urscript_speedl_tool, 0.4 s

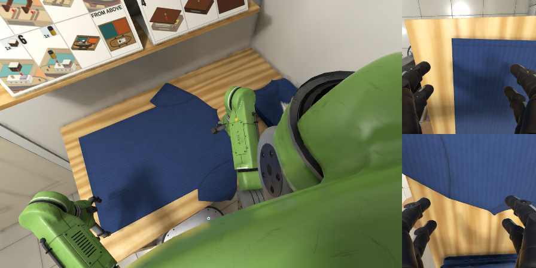R 119 718 359, 1 100 0, -46 1 89, 101, tips 18 -60 149, 18 57 149, -18 57 149, -18 -57 149. L -363 736 48, 0 100 0, -46 0 89, 108, tips 18 63 148, 18 -61 149, -18 -61 149, -18 61 149. Base. Camera 1664, 0 89 46, 100 0 0

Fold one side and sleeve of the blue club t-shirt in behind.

speedl(in_tool([0.120, -0.033, 0.085, 0.00, 0.00, 0.00]), a=5) # right
rq_move(86) # right
set_thumb([0.000, -0.002, -0.007]) # right
set_index([0.000, 0.020, -0.008]) # right
set_middle([0.000, 0.020, -0.008]) # right
set_ring([0.000, -0.018, -0.008]) # right
speedl(in_tool([0.012, -0.011, 0.048, 0.00, 0.00, 0.00]), a=5) # left
rq_move(80) # left
set_thumb([0.000, -0.044, 0.000]) # left
set_index([0.000, 0.041, 0.001]) # left
set_middle([0.000, 0.041, 0.001]) # left
set_ring([0.000, -0.041, 0.001]) # left
set_base([0.000, 0.000, 0.000])
